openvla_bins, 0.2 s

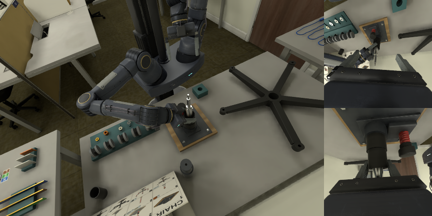R 132 35 702, 82 3 58, -40 -70 59, 53. L 95 -236 660, 17 91 38, 98 -13 -12, 110. Base. Camera 1426, -18 -57 -80

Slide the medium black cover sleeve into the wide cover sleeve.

128 130 130 128 128 128 116 128 128 128 128 128 128 254 128 128 128
